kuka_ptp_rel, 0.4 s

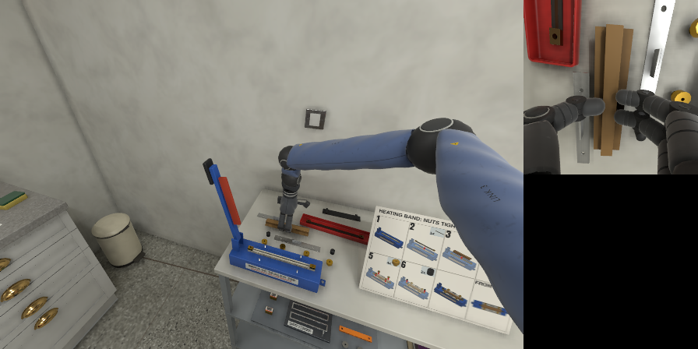R joints 95 10 -119 74 -64 11 -14, 876 14 30, 0 0 -100, -98 18 0, 13, tips 0 -19 158, 15 16 160, -15 16 160. Torso joints 728. Camera 148 11 765, 83 14 -54, 16 -99 0

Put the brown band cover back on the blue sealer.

PTP_REL {A1 5.12, A2 2.35, A3 2.10, A4 7.77, A5 -2.79, A6 1.07, A7 4.26}
GRIP(0.0)
SET_torso({t1 2.2})
